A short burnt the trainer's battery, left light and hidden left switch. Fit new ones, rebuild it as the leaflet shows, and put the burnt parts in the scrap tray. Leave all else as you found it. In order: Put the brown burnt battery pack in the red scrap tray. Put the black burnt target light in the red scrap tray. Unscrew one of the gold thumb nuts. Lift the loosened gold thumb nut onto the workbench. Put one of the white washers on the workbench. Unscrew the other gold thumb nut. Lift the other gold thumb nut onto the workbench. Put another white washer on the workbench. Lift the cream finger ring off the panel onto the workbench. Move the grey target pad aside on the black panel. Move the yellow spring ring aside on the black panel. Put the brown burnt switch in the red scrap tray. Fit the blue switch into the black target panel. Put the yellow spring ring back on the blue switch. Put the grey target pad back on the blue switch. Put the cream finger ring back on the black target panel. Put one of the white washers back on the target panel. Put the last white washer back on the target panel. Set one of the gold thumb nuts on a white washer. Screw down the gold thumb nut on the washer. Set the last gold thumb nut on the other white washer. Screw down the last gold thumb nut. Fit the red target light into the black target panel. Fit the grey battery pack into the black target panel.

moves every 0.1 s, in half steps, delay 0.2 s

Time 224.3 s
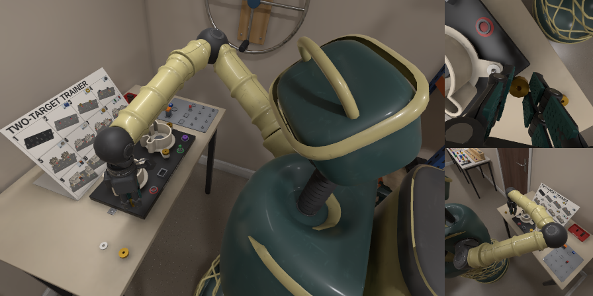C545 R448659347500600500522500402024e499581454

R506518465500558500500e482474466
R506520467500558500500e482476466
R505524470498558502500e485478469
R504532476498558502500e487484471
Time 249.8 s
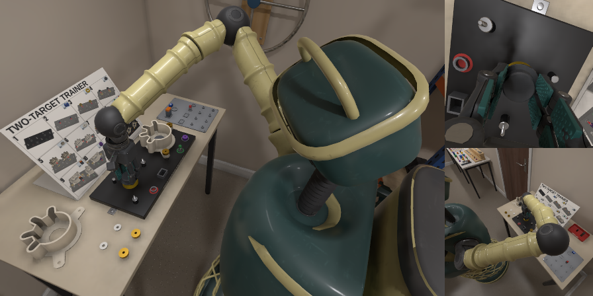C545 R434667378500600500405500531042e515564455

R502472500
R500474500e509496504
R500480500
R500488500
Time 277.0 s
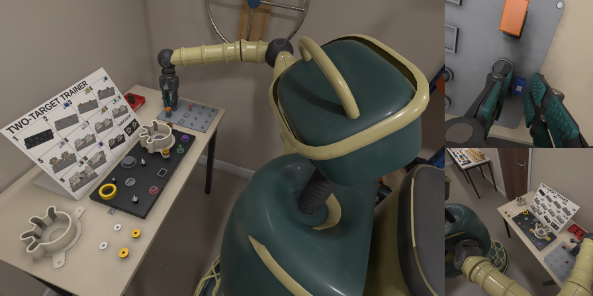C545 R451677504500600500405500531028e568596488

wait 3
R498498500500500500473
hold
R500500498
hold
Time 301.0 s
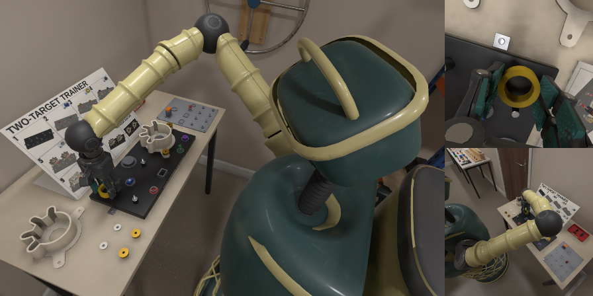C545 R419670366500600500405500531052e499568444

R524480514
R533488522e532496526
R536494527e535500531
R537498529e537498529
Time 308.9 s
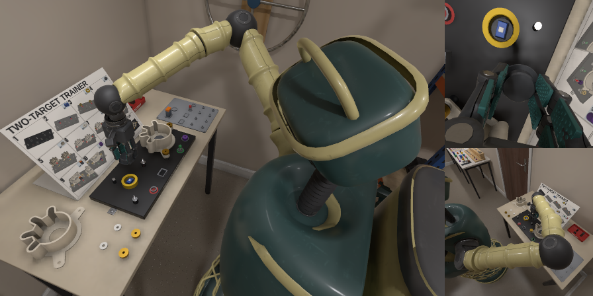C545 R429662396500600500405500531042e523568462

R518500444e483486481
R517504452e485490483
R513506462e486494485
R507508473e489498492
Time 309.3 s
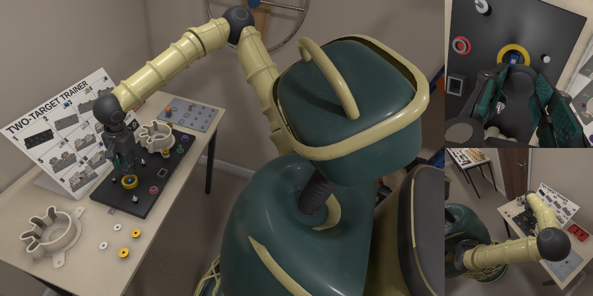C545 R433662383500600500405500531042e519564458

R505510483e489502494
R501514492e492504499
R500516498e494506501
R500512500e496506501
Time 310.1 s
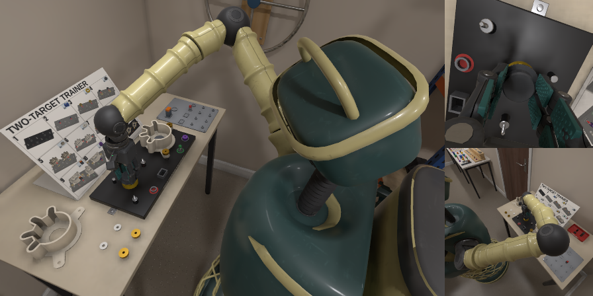C545 R434666378500600500405500531042e515565455

R500502500
hold
R500504500
R500506500
R500508498
R500508500
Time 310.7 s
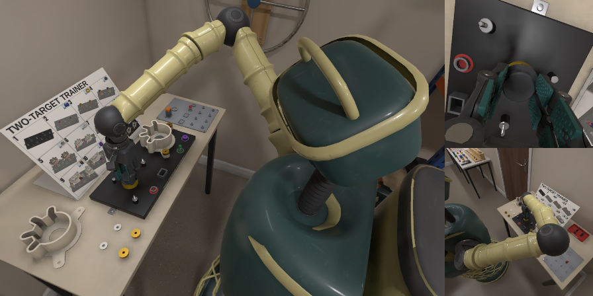C545 R434667378500600500405500531042e515565455

R502508500
R502506500
R500504500
R500506500
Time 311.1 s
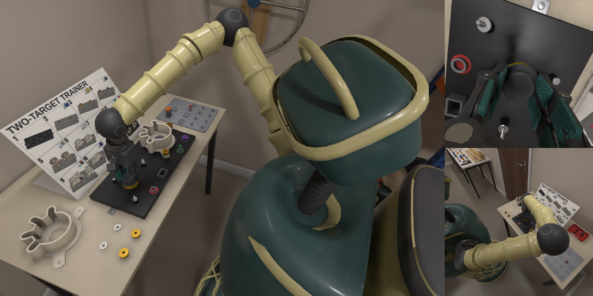C545 R434669378500600500405500531042e515565455

hold
hold
R500502500
R500500500500500500514
R500500500500500500512
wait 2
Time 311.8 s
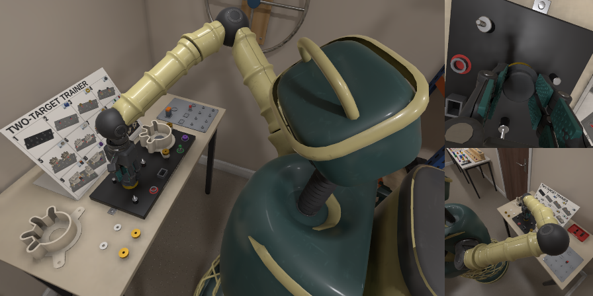C545 R435669378500600500405500531043e515565455

hold
hold
R500490500
R500480498
R496468491500496500500e503494496
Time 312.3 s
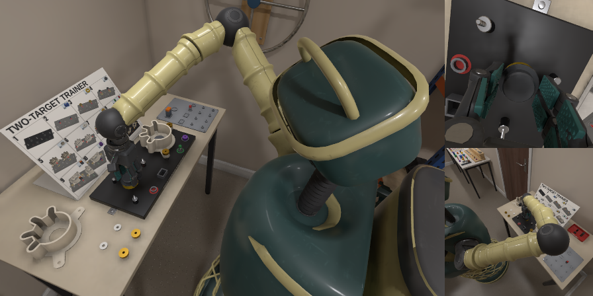C545 R435669378500600500405500531054e515565455

R489460484500488500495e495496493
R477464469500478500500e480496484
R467472458500468500492e464502473
R460486450500464500500e453510469
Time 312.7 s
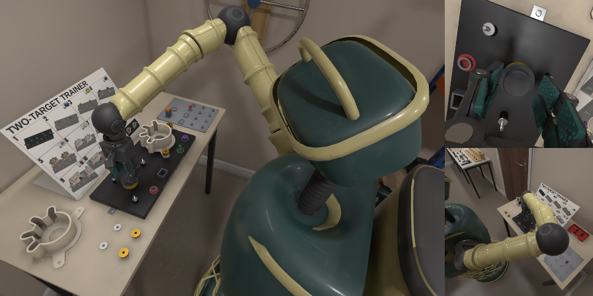C545 R433662376500600500404500527053e515564454

R460496452500464500497e448514470
R462500453500464500500e448516470
R462502453500464500497e450518471
R460502452500464500500e453520469
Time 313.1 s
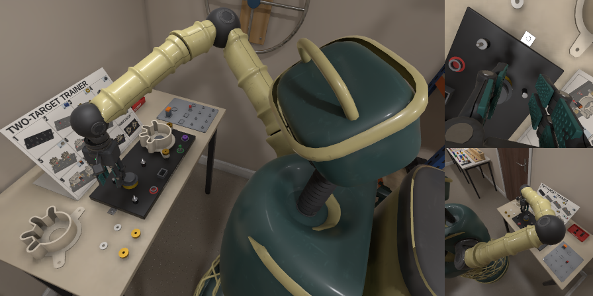C545 R425658367500600500400500502042e506565448

R460500452500464502497e455520470
R462502453500466502500e455522470
R462500453500466500496
R462502453500464500500
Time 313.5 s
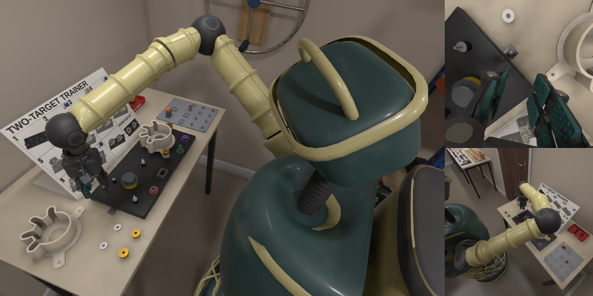C545 R416659356500600500404500474036e495569441

R462502453500464502500
R463508455500468502500e459526468
R467516458500472500500
R471524466500478500500
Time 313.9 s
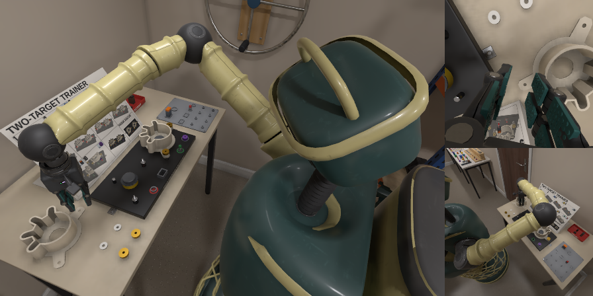C545 R408659345500600500414500448032e485573433

R481530472500484502497
R490534486
R497536495e490522500
R500536500
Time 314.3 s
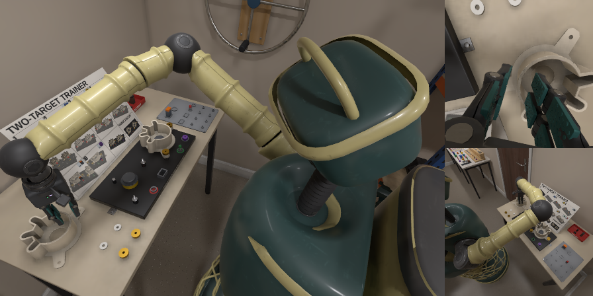C545 R402664338501600500425501434029e477579427

R502534500
R502524500
R500514500
R500506500
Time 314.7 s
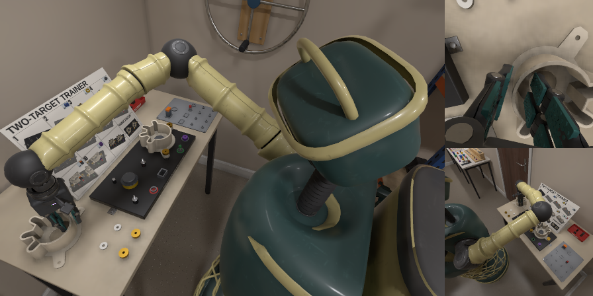C545 R401672337500600500425500434029e475583426

hold
hold
hold
R500500500500498500471
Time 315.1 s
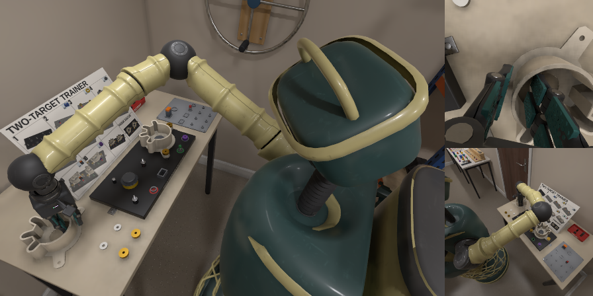C545 R401674337500600500425500434029e475583426

hold
hold
hold
hold
hold
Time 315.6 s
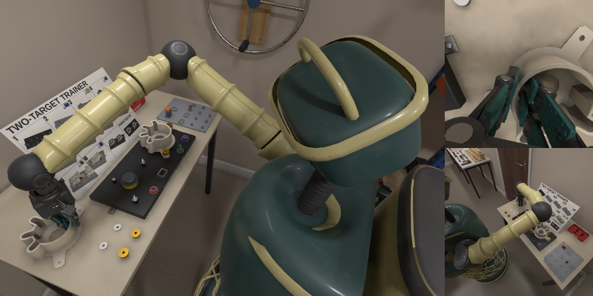C545 R401674337500600500426500433013e475583426

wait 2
R500492500
R500482500
R500470498e506492503
R502460500
R509452504
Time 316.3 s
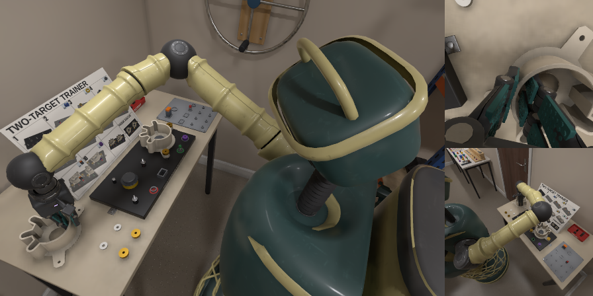C545 R401672337500600500426500433013e475582426

R519448505
R531448510e527474519
R540454515
R552464526
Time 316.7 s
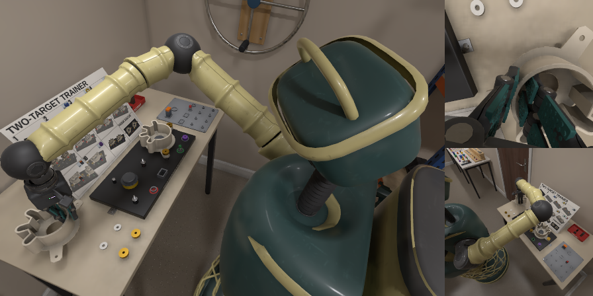C545 R403663338500600500426500433013e479578428

R563474534
R565480536e550486550
R562484540e550492552
R554488552e553494554
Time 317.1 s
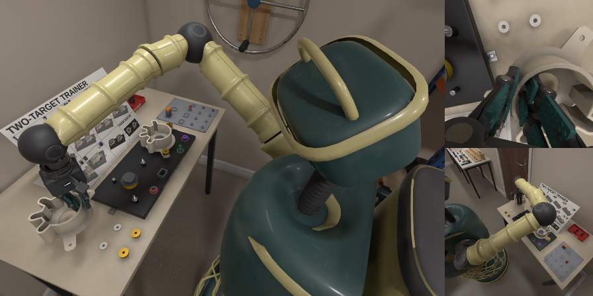C545 R417654344499600500426500433013e491571438

R544492563e555500557
R539498568e555506555
R534500569e556508553
R534498569e558508551
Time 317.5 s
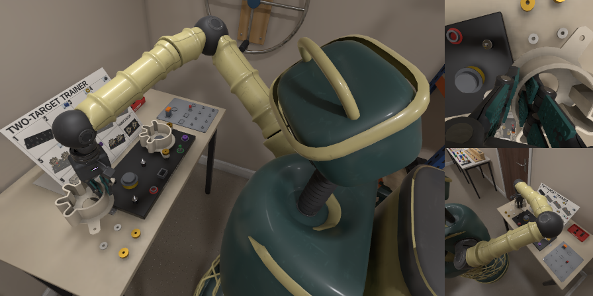C545 R427652354500600500426500433013e500570447

R536498569e562508552
R536498569e562510550
R535500567e561512545
R528504558
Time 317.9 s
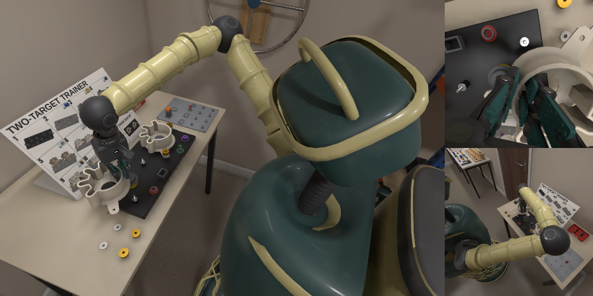C545 R435652370500600500426500433012e513572459

R522508545
R513510531
R507514519
R504516509
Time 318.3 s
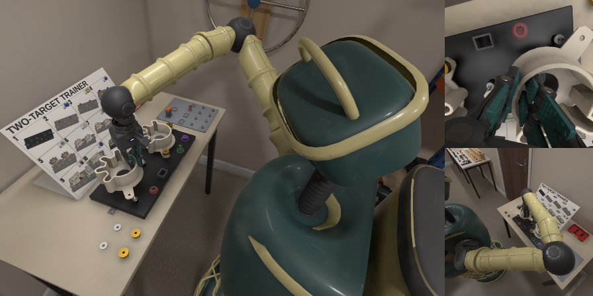C545 R441653383500600500426500433012e524575467

R502516500
R500510498
R500506500
R500502500
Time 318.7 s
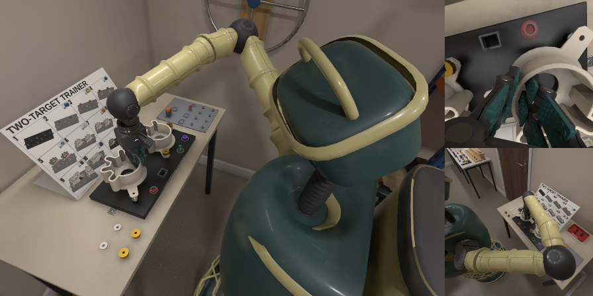C545 R443657386500600500426500433012e526576469

hold
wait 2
R500500500
R500502498498502502500e501508504
R500502498e499510504
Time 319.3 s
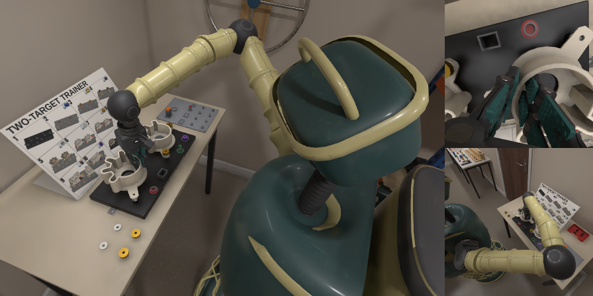C545 R443658386500600500426500433012e526577469

R500504500
R500504500500500500500
R502504498
R500504498
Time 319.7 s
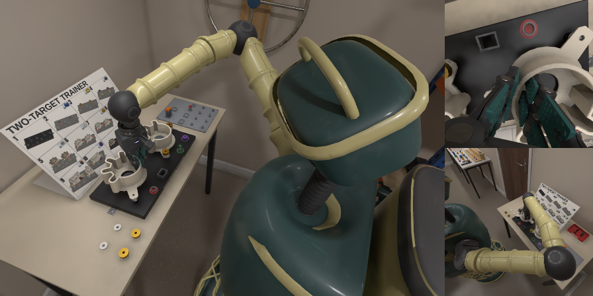C545 R442659385500600500425499434012e526578470

R500504500
hold
hold
hold
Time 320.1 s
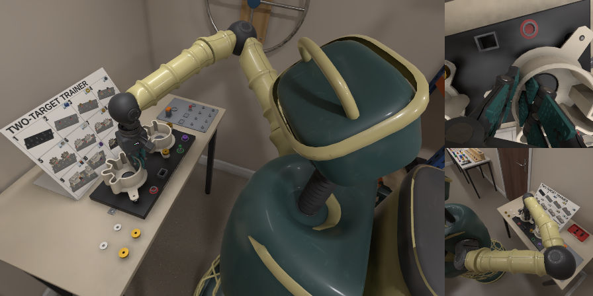C545 R443660385500600500425500434012e525578470

R500500498
R500502498
R500504500
R500506500
R500506500
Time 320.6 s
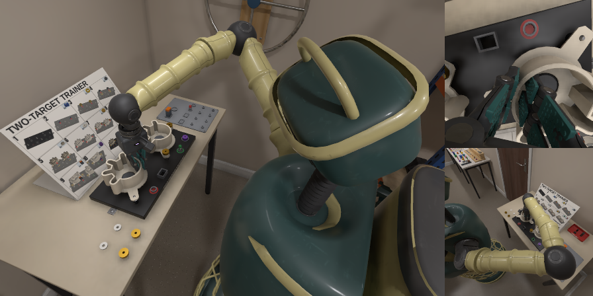C545 R443661385500600500425500434012e525578470

R500506498
R500506498
R500504500
R498502500
